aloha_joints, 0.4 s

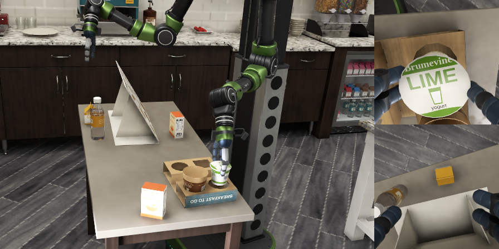R joints 25 19 99 45 -107 105, 566 -358 326, 9 0 -100, -41 -91 -4, 79, tips 0 -48 146, 12 48 147, -12 47 147. L joints 30 -17 104 -28 -57 -133, 341 421 118, 0 0 -100, 36 93 0, 62, tips 0 38 145, 12 -41 147, -12 -41 147. Torso joints 822. Base. Camera 1110 1503 811, -46 -80 -38, -88 48 6
[0.527, -0.289, 1.817, -0.489, -1.003, -2.314, 0.49, 0.000, 0.038, 0.145, 0.012, -0.041, 0.147, -0.012, -0.041, 0.147, 0.435, 0.330, 1.721, 0.777, -1.866, 1.838, 0.62, 0.000, -0.048, 0.146, 0.012, 0.048, 0.147, -0.012, 0.047, 0.147, 0.822, 0.000, 0.000, 0.000]

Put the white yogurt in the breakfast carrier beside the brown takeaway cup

[0.527, -0.262, 1.664, -0.534, -0.892, -2.238, 0.37, 0.000, 0.027, 0.143, 0.012, -0.031, 0.146, -0.012, -0.030, 0.146, 0.435, 0.330, 1.721, 0.778, -1.865, 1.838, 0.63, 0.000, -0.048, 0.146, 0.012, 0.048, 0.147, -0.012, 0.048, 0.147, 0.822, 0.000, 0.000, 0.000]
